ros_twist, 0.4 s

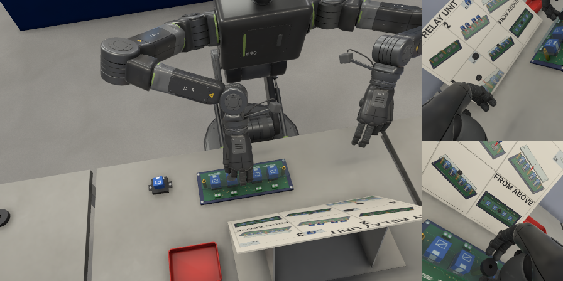R 515 -146 74, -1 0 -100, 100 -9 -1, 31, tips 15 24 125, 23 70 125, 6 69 125, -10 40 66, -22 39 59. L 472 183 123, 0 -1 -100, -91 42 0, 67, tips 15 -6 124, 24 -88 125, 6 -88 125, -10 -40 66, -21 -39 60. Base. Camera 940 -234 923, -54 1 -84, 14 99 -8

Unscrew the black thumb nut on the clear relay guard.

right_twist: {linear: {x: 0.001, y: 0.001, z: 0.001}, angular: {x: -0.01, y: -0.02, z: -2.15}}
right_gripper: {position: 0.031}
right_thumb: {thumb_x: 0.000, thumb_y: 0.000, thumb_z: 0.000}
right_index: {index_x: 0.000, index_y: 0.000, index_z: 0.000}
right_middle: {middle_x: 0.000, middle_y: 0.000, middle_z: 0.000}
right_ring: {ring_x: 0.000, ring_y: 0.000, ring_z: 0.000}
right_little: {little_x: 0.000, little_y: 0.000, little_z: 0.000}
left_twist: {linear: {x: 0.000, y: 0.002, z: -0.001}, angular: {x: 0.00, y: 0.00, z: 0.00}}
left_gripper: {position: 0.067}
left_thumb: {thumb_x: 0.000, thumb_y: 0.000, thumb_z: 0.000}
left_index: {index_x: 0.000, index_y: 0.000, index_z: 0.000}
left_middle: {middle_x: 0.000, middle_y: 0.000, middle_z: 0.000}
left_ring: {ring_x: 0.000, ring_y: 0.000, ring_z: 0.000}
left_little: {little_x: 0.000, little_y: 0.000, little_z: 0.000}
cmd_vel: {linear: {x: 0.000, y: 0.000}, angular: {z: 0.000}}
